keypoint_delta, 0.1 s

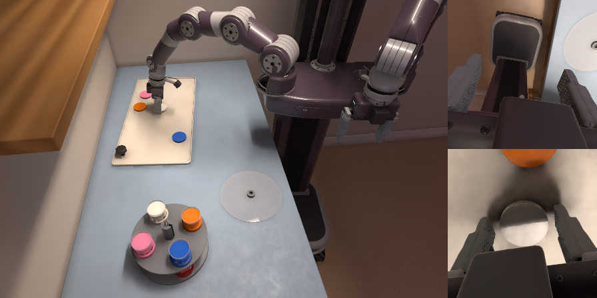R -298 830 1083, -12 99 -2, -12 0 99, 74. L 356 530 564, 0 100 0, -100 0 0, 94. Base. Camera 853, 0 72 70, 100 0 0

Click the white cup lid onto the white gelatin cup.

R499502499500501501500500501 L500500500 B500500500
